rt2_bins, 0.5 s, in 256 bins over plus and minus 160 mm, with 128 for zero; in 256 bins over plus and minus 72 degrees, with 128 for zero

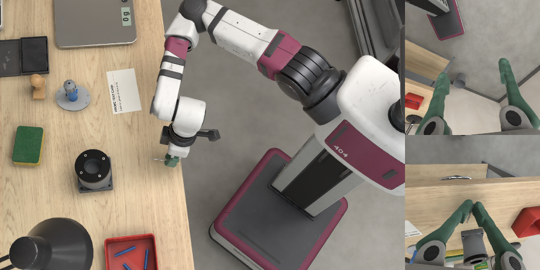R 302 -358 48, 24 1 -97, 84 50 21, 3. L 271 287 262, 0 0 -100, 0 100 0, 100. Camera 675 -157 1354, -34 -13 -93, -60 79 11

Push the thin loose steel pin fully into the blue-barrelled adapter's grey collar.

0 150 116 132 152 117 102 255 128 128 128 128 128 128 0
